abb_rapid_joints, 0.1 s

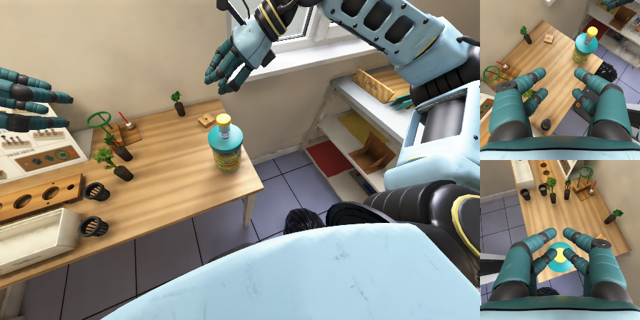R joints 102 63 -77 113 -61 66 -109, 461 -107 351, 22 67 -70, 95 -31 1, 8, tips 19 -12 131, 19 12 131, -19 13 131, -19 -12 131. L joints 99 71 -57 122 -67 81 -85, 417 168 401, 40 -53 -75, -80 -60 0, 40, tips 19 28 131, 19 -28 131, -19 -28 131, -19 28 131. Torso joints 733. Base. Camera 118 -26 559, 51 -20 -84, -37 -93 0
T_ROB_R: MoveAbsJ [102.0,62.6,-76.9,112.6,-61.0,66.4,-109.3], vmax, fine, tool0;
T_ROB_R: g_MoveTo 7.8;
T_ROB_R: Set_thumb [18.6,-12.1,131.2];
T_ROB_R: Set_index [18.6,11.8,131.2];
T_ROB_R: Set_middle [-18.6,12.5,130.9];
T_ROB_R: Set_ring [-18.6,-12.3,131.0];
T_ROB_L: MoveAbsJ [99.0,71.4,-57.2,122.0,-67.0,80.5,-84.6], vmax, fine, tool0;
T_ROB_L: g_MoveTo 40.3;
T_ROB_L: Set_thumb [18.6,28.2,130.9];
T_ROB_L: Set_index [18.6,-28.3,131.1];
T_ROB_L: Set_middle [-18.6,-27.9,131.2];
T_ROB_L: Set_ring [-18.6,28.2,131.3];
Set_torso [732.6];
Set_base [0.0,0.0,0.0];

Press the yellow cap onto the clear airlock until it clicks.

T_ROB_R: MoveAbsJ [102.2,62.9,-76.7,112.5,-60.7,66.8,-109.6], vmax, fine, tool0;
T_ROB_R: g_MoveTo 23.2;
T_ROB_R: Set_thumb [18.6,-24.2,131.2];
T_ROB_R: Set_index [18.6,23.8,131.2];
T_ROB_R: Set_middle [-18.6,24.0,130.9];
T_ROB_R: Set_ring [-18.6,-24.3,131.0];
T_ROB_L: g_MoveTo 55.6;
T_ROB_L: Set_thumb [18.6,40.2,130.9];
T_ROB_L: Set_index [18.6,-40.3,131.1];
T_ROB_L: Set_middle [-18.6,-39.9,131.2];
T_ROB_L: Set_ring [-18.6,40.2,131.3];
Set_base [0.0,-0.1,0.0];
